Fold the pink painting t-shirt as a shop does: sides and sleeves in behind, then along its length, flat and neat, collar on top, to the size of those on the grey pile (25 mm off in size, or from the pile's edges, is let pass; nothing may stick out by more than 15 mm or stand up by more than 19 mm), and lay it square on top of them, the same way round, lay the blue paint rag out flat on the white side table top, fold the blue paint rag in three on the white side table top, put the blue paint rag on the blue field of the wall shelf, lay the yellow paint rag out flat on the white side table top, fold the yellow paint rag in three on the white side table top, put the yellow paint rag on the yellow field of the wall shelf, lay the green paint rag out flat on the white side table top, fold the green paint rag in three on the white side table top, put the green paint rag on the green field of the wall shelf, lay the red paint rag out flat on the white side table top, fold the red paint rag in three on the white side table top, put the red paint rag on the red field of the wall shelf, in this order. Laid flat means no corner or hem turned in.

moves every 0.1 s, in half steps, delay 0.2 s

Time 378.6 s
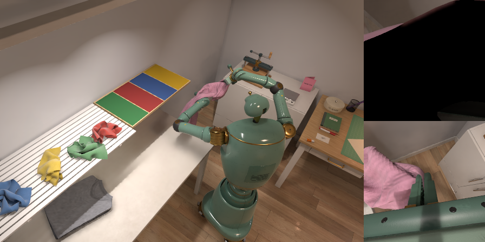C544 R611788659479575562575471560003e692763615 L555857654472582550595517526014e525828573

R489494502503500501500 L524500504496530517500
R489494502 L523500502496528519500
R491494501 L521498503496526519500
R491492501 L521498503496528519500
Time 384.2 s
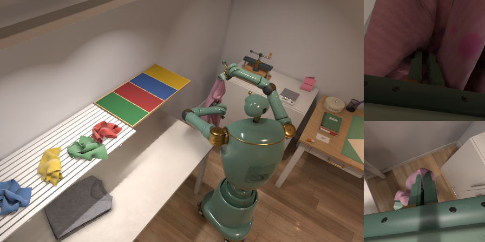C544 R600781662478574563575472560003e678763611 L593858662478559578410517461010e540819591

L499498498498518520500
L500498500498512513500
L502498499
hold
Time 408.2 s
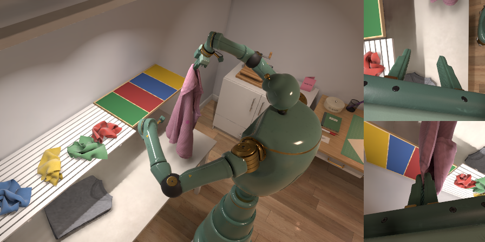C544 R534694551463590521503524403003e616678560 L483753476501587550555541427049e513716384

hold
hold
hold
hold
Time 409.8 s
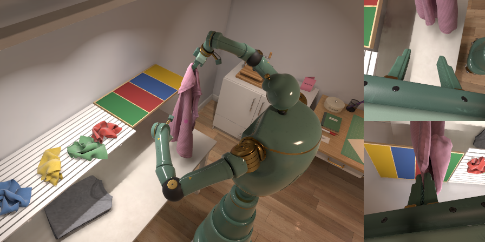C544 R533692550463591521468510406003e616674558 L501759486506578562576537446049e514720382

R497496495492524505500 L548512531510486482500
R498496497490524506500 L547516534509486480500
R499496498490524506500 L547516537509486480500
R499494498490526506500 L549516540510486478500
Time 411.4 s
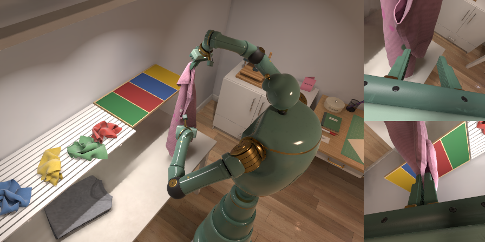C544 R531690547464591521421482441003e616668554 L534770512515557581598501481049e519742397

hold
hold
hold
hold
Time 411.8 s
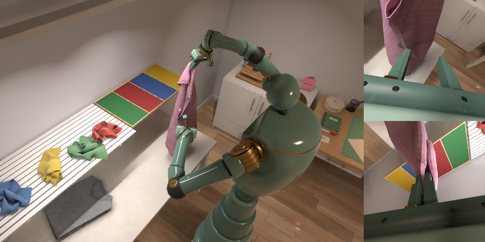C544 R531690547464591521421482441003e616668554 L534770512515557581598501481049e519742397

hold
hold
hold
hold
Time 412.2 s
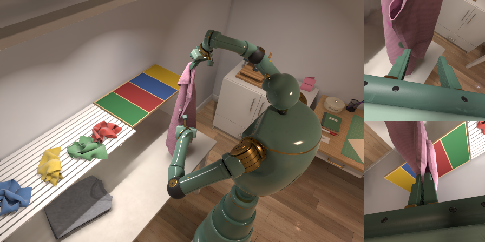C544 R531690547464591521421482441003e616668554 L534770512515557581598501481049e519742397

hold
hold
hold
hold
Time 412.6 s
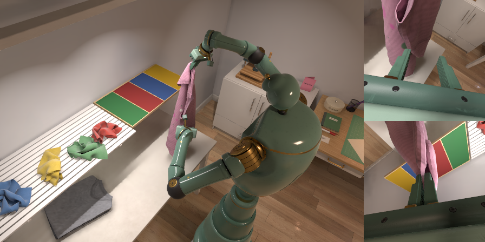C544 R531690547464591521421482441003e616668554 L534770512515557581598501481049e519742397

hold
hold
hold
hold
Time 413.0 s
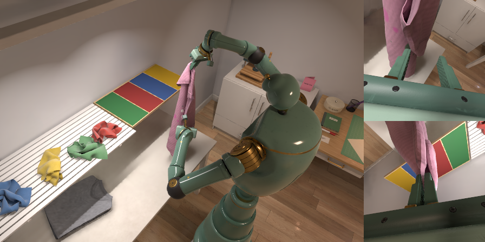C544 R531690547464591521421482441003e616668554 L534770512515557581598501481049e519742397

hold
hold
hold
hold
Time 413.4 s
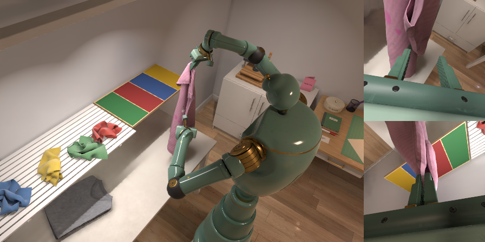C544 R531690547464591521421482441003e616668554 L534770512515557581598501481049e519742397

hold
hold
hold
hold
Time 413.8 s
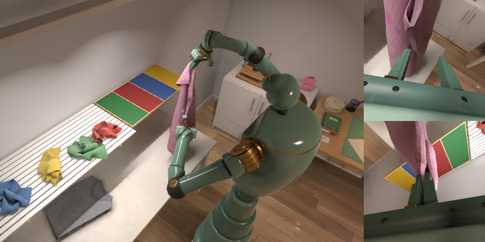C544 R531690547464591521421482441003e616668554 L534770512515557581598501481049e519742397

hold
hold
hold
hold
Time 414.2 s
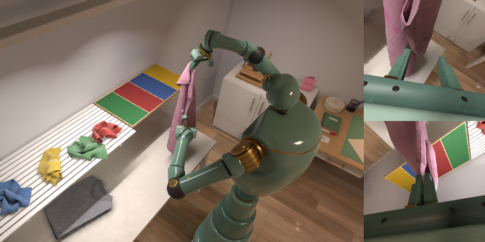C544 R531690547464591521421482441003e616668554 L534770512515557581598501481049e519742397

hold
hold
hold
hold
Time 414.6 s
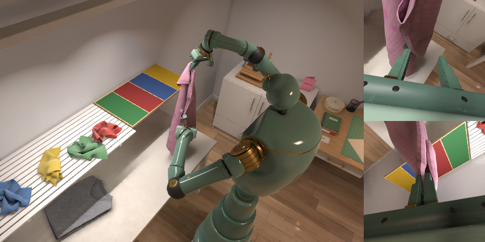C544 R531690547464591521421482441003e616668554 L534770512515557581598501481049e519742397

hold
hold
hold
hold
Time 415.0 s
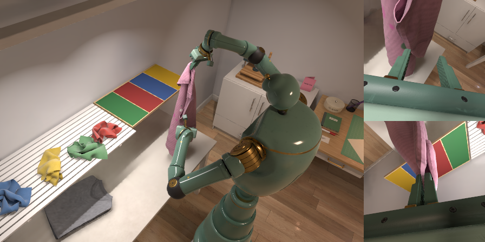C544 R531690547464591521421482441003e616668554 L534770512515557581598501481049e519742397

hold
hold
hold
hold
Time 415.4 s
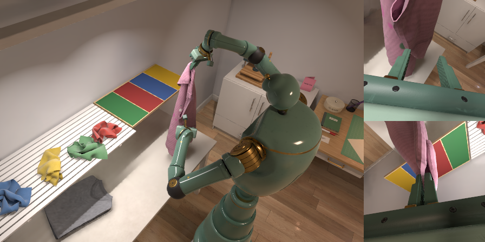C544 R531690547464591521421482441003e616668554 L534770512515557581598501481049e519742397

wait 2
R500498500502498499500
R500498500502494499500
R502498499503490498500
R503500501506486499500
R502500499508484497500
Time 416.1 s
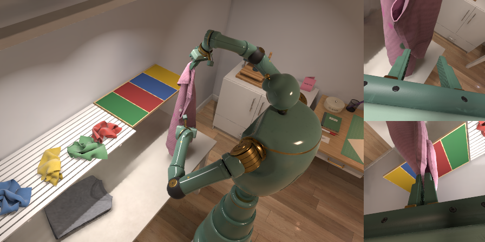C544 R531690547464591521423484438003e615668554 L534770512515557581598501481049e519742397

R502498499507484496500
R502498499505484497500
R502498499505484497500
R502498499507486496500
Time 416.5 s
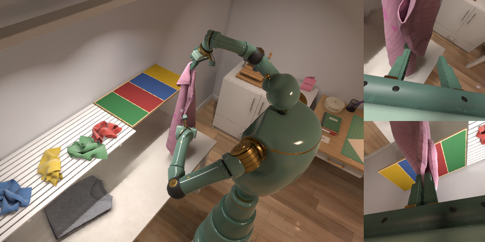C544 R531690547464591521431489429003e615669555 L534770512515557581598501481049e519742397

R502498499507486496500
R502498499508484497500
R502498499506484499500
R502500499505484497500
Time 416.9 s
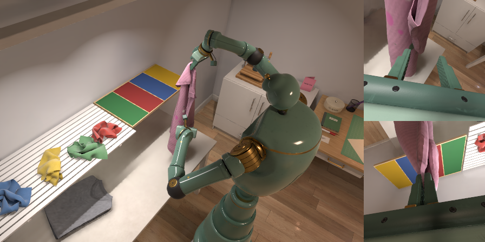C544 R531690547464591522439494421003e615670555 L534770512515557581598501481049e519742397

R503498501507484496500
R502498499507484496500
R502498499507484496500
R502498499505486497500
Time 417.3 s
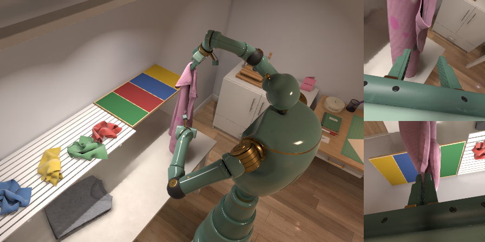C544 R531690547464591521451501413003e614671555 L534770512515557581598501481049e519742397

R502498499505484497500
R500498500508484497500
R500498500508484497500
R502498499505484497500
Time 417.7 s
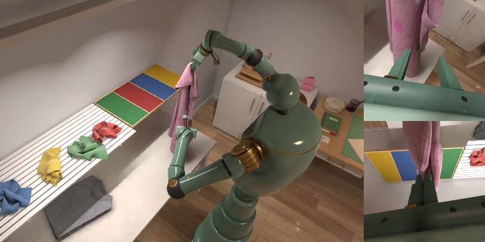C544 R531690547464591521460505408003e614672555 L534770512515557581598501481049e519742397

R502498499505486497500
R503498501507486496500
R502498499507484496500
R502498499505484497500
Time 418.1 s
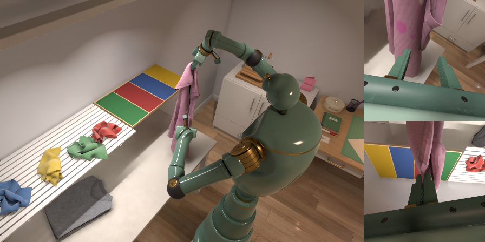C544 R531690547464591521471511405003e614673555 L534770512515557581598501481049e519742397

R502498499506484499500
R503498501508484497500
R500498500507484496500
R499498498505486497500
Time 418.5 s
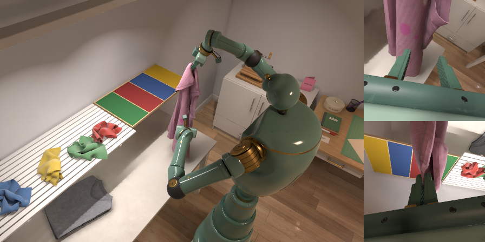C544 R531690547463591521483516403003e613674556 L534770512515557581598501481049e519742397

R502498499505486497500
R503498501507484496500
R503498501507484496500
R502498499505488497500
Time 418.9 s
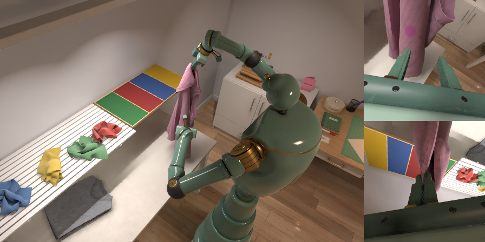C544 R531690547464591521495521402003e613675555 L534770512515557581598501481049e519742397

R499498498504492500500
hold
R502500499500498500500
hold
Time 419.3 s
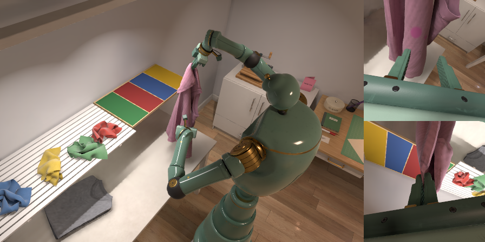C544 R531690547464591522503524403003e612675555 L534770512515557581598501481049e519742397

hold
hold
hold
hold
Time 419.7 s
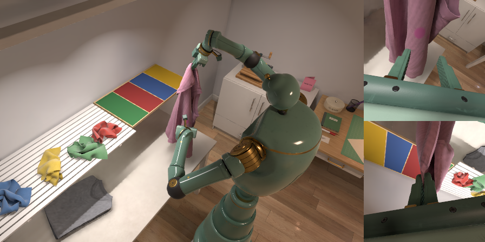C544 R531690547464591521504524403003e612675555 L534770512515557581598501481049e519742397

hold
hold
hold
hold
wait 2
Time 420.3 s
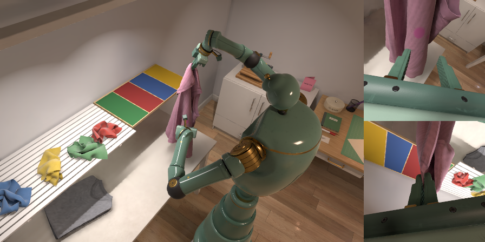C544 R531690547464591521504524403003e612675555 L534770512515557581598501481049e519742397

hold
hold
hold
hold
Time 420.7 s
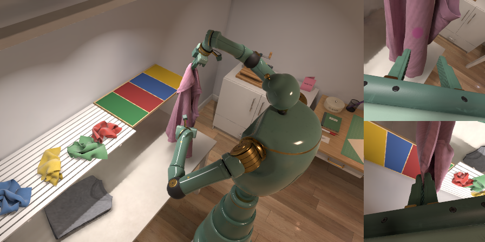C544 R531690547464591521504524403003e612675555 L534770512515557581598501481049e519742397

hold
hold
hold
hold
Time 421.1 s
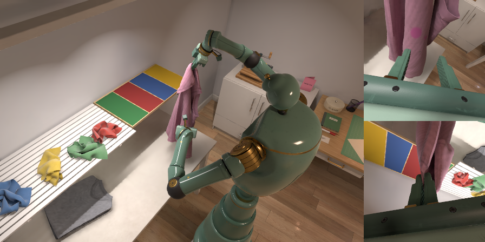C544 R531690547464591521504524403003e612675555 L534770512515557581598501481049e519742397

hold
hold
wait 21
L509502506500498500500
L517506513500496500503
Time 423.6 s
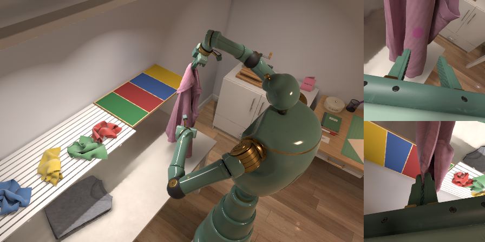C544 R531690547464591521504524403003e612675555 L534770512515557581598501481049e519742397

L527510521499494498500
L534512528500492500496
L535514530500492500500
L537514529500492500497
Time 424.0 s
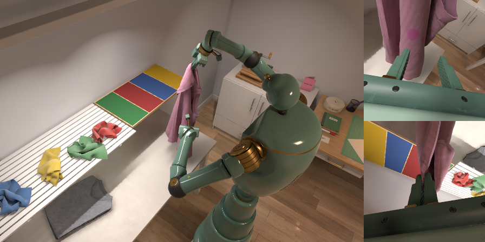C544 R531690547464591521504524403003e612675555 L539772517512557581599501485048e521748402

L538512531500490500500
L536512532500490500500
L525514529
L514516527500496500500
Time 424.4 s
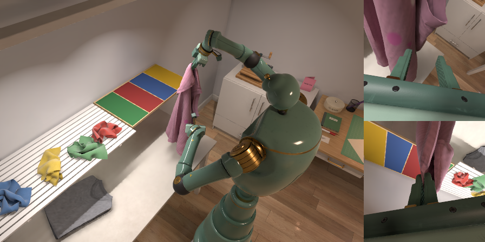C544 R531690547464591521504524403003e612675555 L546775523507557582600500491045e525754408

L503516524
L496516524
L496516524
L499516524
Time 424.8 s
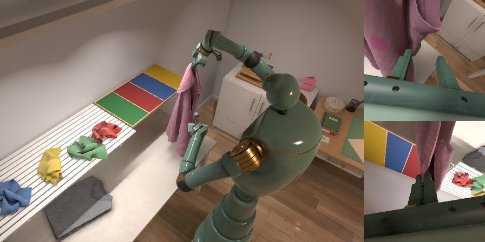C544 R531690547464591521504524403003e612675555 L549779529505557582600500494045e530758414

L500516523
L499516522
L501516521
L501516521
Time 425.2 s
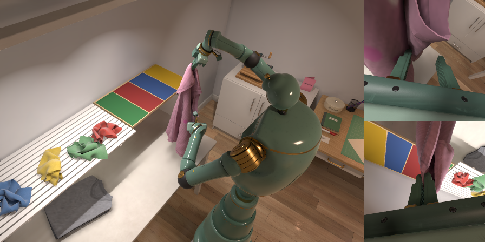C544 R531690547464591521504524403003e612675555 L548783535505557582600500494045e531759419

L502514522
L502514522
L503512520
L500508512
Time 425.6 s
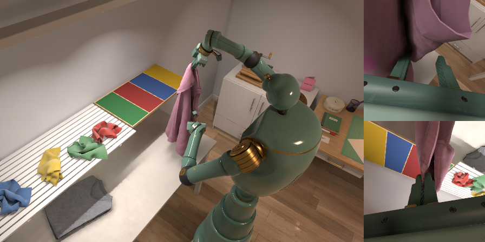C544 R531690547464591521504524403003e612675555 L548786540505557582600500494045e533760423

L500504504
hold
L502498499
hold
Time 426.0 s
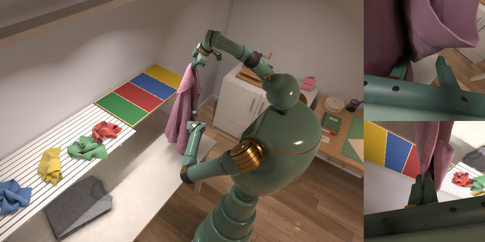C544 R531690547464591521504524403003e612675555 L548788542505557582600500494045e534761426

hold
hold
hold
hold
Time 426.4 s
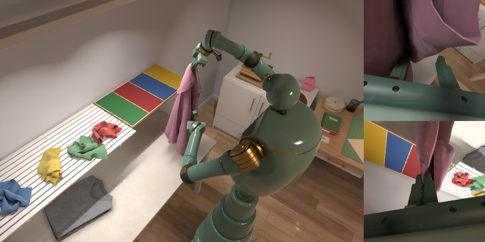C544 R531690547464591521504524403003e612675555 L548788542505557582600500494045e534760426

hold
hold
hold
hold
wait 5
